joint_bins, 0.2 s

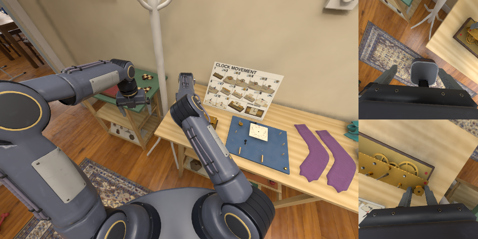R joints -30 79 -63 48 43 74 172, 650 -111 86, 0 0 -100, 1 100 0, 33. L joints -16 29 -1 85 -20 72 23, 496 142 250, 0 0 -100, 0 -100 0, 110. Torso joints 504. Base. Camera 51 -9 735, 62 -7 -78, -11 -99 0

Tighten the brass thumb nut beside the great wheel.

128 128 128 128 128 128 128 92 128 128 128 128 128 128 128 255 128 128 128 128
